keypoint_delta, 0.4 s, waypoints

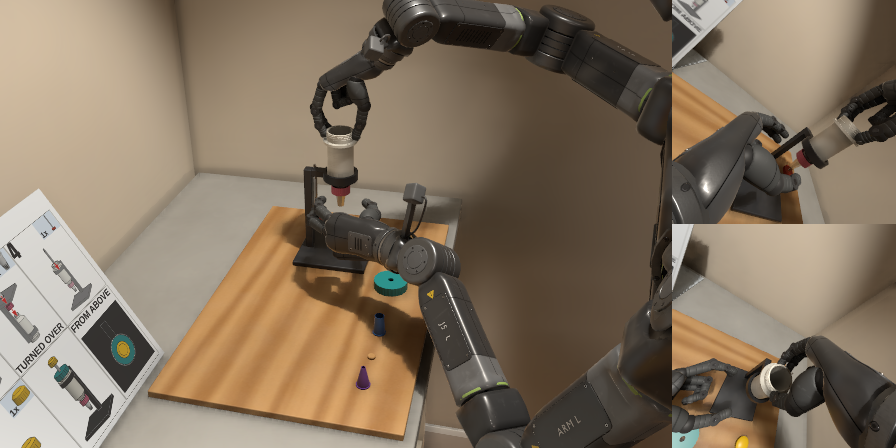R 3 448 1102, -2 100 0, -91 -2 40, 37, tips 15 20 124, 24 73 125, 6 71 125, -10 43 56, -22 42 51. L 9 557 1042, -7 9 99, 100 0 7, 58, tips 15 -11 124, 24 -83 125, 6 -83 125, -10 -40 66, -21 -39 60. Base. Camera 700, 0 49 87, 100 1 0

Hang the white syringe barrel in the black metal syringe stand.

R500511500486500505513501493t503531490i498484496m499486495r500499500l500500500 L500500500495500500504500500t500500500i500500500m500500500r500500501l500500500 B500500500
